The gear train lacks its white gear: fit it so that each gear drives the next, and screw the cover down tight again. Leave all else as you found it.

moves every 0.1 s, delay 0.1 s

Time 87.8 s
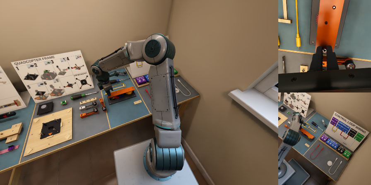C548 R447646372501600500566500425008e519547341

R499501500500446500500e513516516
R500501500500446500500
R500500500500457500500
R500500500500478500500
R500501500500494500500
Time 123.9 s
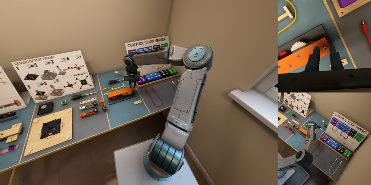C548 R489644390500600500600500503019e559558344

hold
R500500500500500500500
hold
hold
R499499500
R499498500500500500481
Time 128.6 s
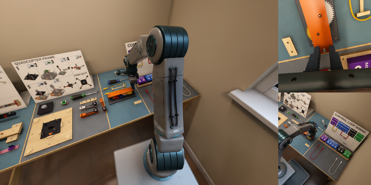C548 R489646390500600500464500593018e521535326

R500500500500443500500
R501500500499443499500e517505507
R500500500500443499500
R500500500500443499500
R500500499500443499500
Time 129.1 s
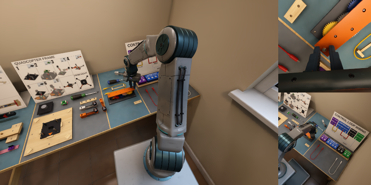C548 R489646390500600500402500519018e529537329

R500500500500443499500e519507508
R500500500500443500500
R501500501500443500500
R500500500500442499500
R500500500500443499500e519511510
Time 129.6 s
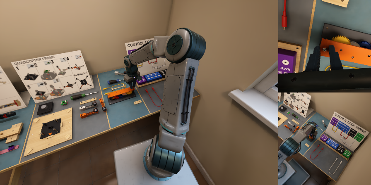C548 R489646390500600500433500426018e538540333

R500500500500443499500
R501500500500443499500
R500500500500443499500
R500501500500443499500e520517511
R500501500500443500500
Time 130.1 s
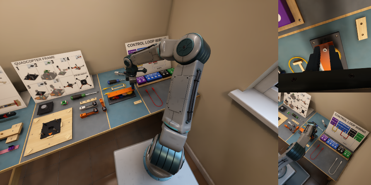C548 R489646390500600500528500404018e547546338

R500500500500443500500
R500500500500443499500
R500500500500443499500e517520511
R500500500500447499500
R500500500500465500500
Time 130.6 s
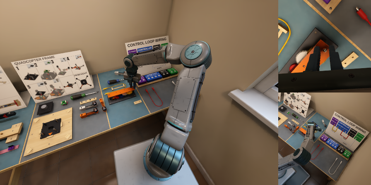C548 R489646390500600500596500474018e557555343

hold
hold
hold
R500500500500500500482
hold
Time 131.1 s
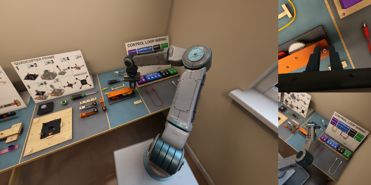C548 R489646390500600500600500504018e559558345

hold
hold
R500500500500512500500
R500500500500534500500
R500500500500550500500e487484492
R500500500500556501500
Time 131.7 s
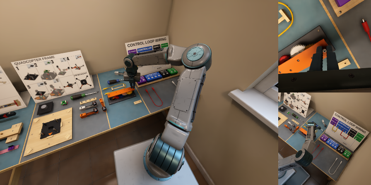C548 R489646390500600500599500484008e557556344

R500500500500556501500
R499500500500556500500
R499500500500556500500e482484491
R499500500500556501500
R499500500500556501500
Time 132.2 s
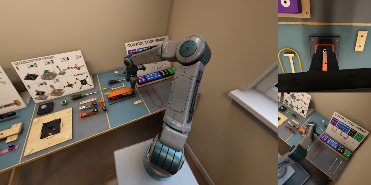C548 R489646390500600500540500408008e548547339

R499500500500557500500
R499500501500557500500e481489491
R499500501500556501500
R499500501501556501500
R499500501501556501500
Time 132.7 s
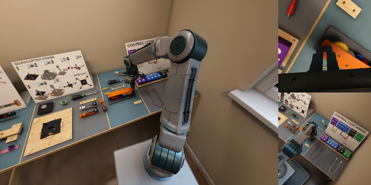C548 R489646390500600499443500418008e539541334

R499500501500557501500e484493493
R499500501500557501500
R499500501500556500500
R499500501501556500500
R499500501501556501500e486496494
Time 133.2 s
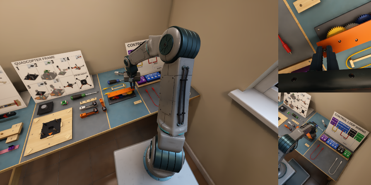C548 R489646390500600499400500504008e530537330

R499500501501556501500
R500500501500556501500
R500500501500557501500
R500500501500557500500
R500500501500556500500e488498496
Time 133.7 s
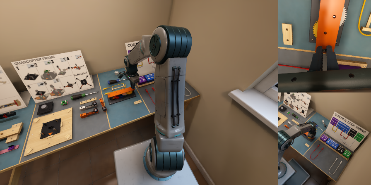C548 R489646390500600500450500587008e522535327

R500500501500556500500
R500500500501556501500
R500500500501557500500
R500500500500557500500
R500500500500544500500
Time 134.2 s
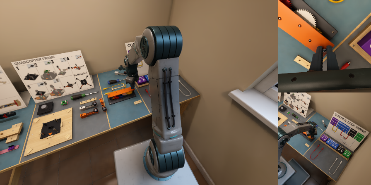C548 R489646390500600500546500589008e515534324

R500499500500523501500
hold
hold
hold
hold
hold
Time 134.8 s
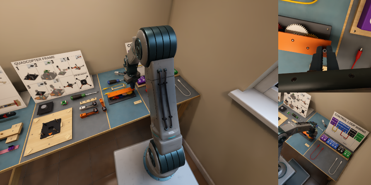C548 R489646390500600500578500563008e512534323

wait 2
R499499499500478499510
R499499499500455499500e513500504
R500499500500444499500
R502500501500444500500
R500500500500443500500
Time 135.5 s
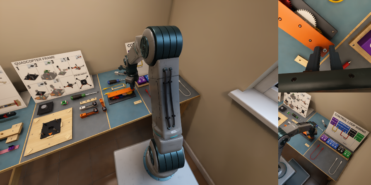C548 R489646390500600500528500596018e516535324

R500500499500443500500
R500500500500444499500
R500500500500444499500e516503506
R500500500500443499500
R501500500499443500500
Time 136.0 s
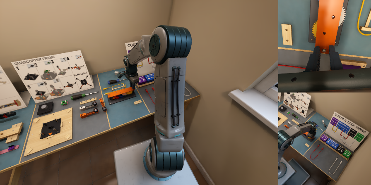C548 R489646390500600500434500575018e523535327

R500500500499444499500
R500500500500444499500
R500500500500444500500e517505507
R500500500500444500500
R500500501500444499500
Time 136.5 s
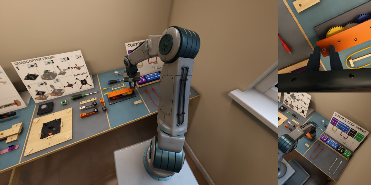C548 R489646390500600500401500484018e531538330

R500500500500443499500e518508508
R500500500500443499500
R501500500500444500500
R500500500500444500500e520511509
R500501500500444499500
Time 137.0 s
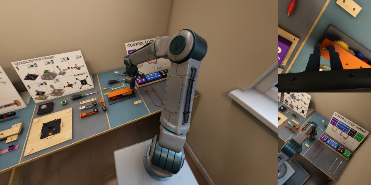C548 R489646390500600500461500408018e539541334

R500501500500444499500
R500500499500444499500e519514510
R500500500500443500500
R501500500500443500500
R500500500500444499500
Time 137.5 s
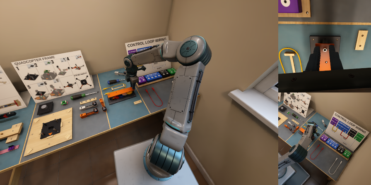C548 R489646390500600500565500424018e551550340

R500500500500444499500e517519511
R500500501500444499500
R500500500500447500500
R499500499500466500500
R500500500500486500500
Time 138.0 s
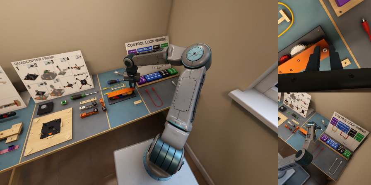C548 R489646390500600500600500499018e558557344

hold
R500500500
hold
R500500500500501500482
R500500500
hold
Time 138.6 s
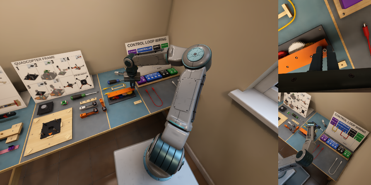C548 R489646390500600500600500504008e559558344

hold
R500500500500512500500e499499499
R500500500500534500500
R499500500500550501500
R499499500500556500500
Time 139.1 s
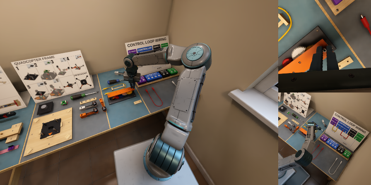C548 R489646390500600500596500474008e557557344

R499499500500557500500e483482490
R499499500500558500500
R499499500501557501500
R499499500501557501500
R499499500500557501500e482486491
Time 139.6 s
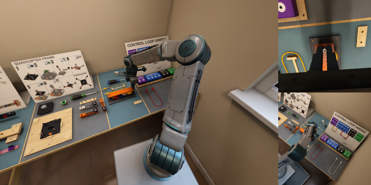C548 R489646390500600500528500404008e548547338

R499499500500558501500
R499499500500557501500
R499499500500557500500
R499499500500557501500e483492492
R499499500500558501500
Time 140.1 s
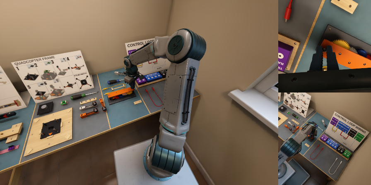C548 R489646390501600500433500426008e538541333

R499499500500557501500
R499499500500557501500
R499499500500557501500e485494494
R499499500500557501500
R499499500500557500500
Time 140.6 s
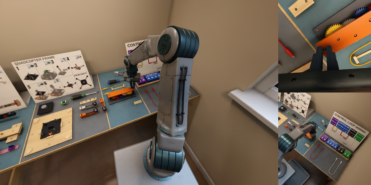C548 R489646390500600500404500529008e528537329

R499499500500558500500
R499499500500558501500
R499499500501557501500e489498494
R499499500501557501500
R499499500500557501500
